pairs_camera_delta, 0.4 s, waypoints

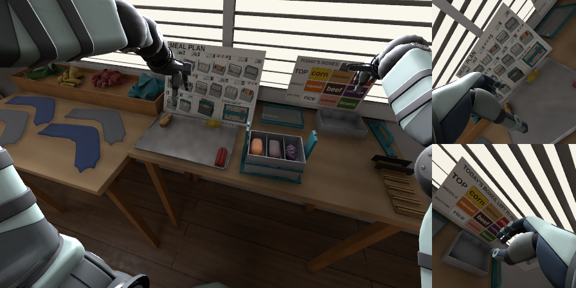R 440 -180 559, 14 48 87, 48 -80 36, 20, tips 13 23 105, 20 56 105, 6 55 105, -8 34 55. L -104 -148 537, -1 70 72, -26 69 -68, 54, tips 12 6 104, 13 -83 106, 5 -36 62, -8 -34 55. Base. Head 21 46. Camera 514, 0 -69 -72

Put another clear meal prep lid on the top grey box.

R: position x=+0 y=+0 z=+0 grip=-1 thumb thumb_x=+0 thumb_y=+0 thumb_z=+0 index index_x=+0 index_y=+0 index_z=+0 middle middle_x=+0 middle_y=+0 middle_z=+0 ring ring_x=+0 ring_y=+0 ring_z=+0 | L: position x=+0 y=+0 z=+0 grip=-1 thumb thumb_x=+0 thumb_y=+0 thumb_z=+0 index index_x=-1 index_y=-2 index_z=+0 middle middle_x=+0 middle_y=-1 middle_z=+0 ring ring_x=+0 ring_y=+0 ring_z=-1 | base forward=-6 left=-35 turn_left=+11.5 | head pan=-0.1 tilt=+0.0
